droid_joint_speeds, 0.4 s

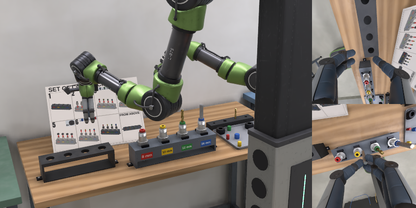R joints -29 13 100 23 -84 139, 502 51 1076, 2 -7 -100, -30 -95 6, 0, tips 0 -8 145, 12 10 147, -12 4 145. L joints 23 12 98 28 -81 137, 559 369 1057, -1 0 -100, 92 -39 -1, 41, tips 0 29 145, 12 -28 147, -12 -29 147. Torso joints 821. Base. Camera -957 954 1690, 81 -47 -35, -51 -86 -3

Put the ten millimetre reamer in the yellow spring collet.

[-0.07, -0.01, -0.11, -0.02, 0.13, 0.01, 1.00, 0.000, 0.000, 0.000, 0.000, 0.000, 0.000, 0.000, 0.000, 0.000, 0.00, 0.00, 0.00, 0.00, 0.00, 0.00, 0.67, 0.000, 0.000, 0.000, 0.000, 0.000, 0.000, 0.000, 0.000, 0.000, 0.000, 0.000, 0.000, 0.000]
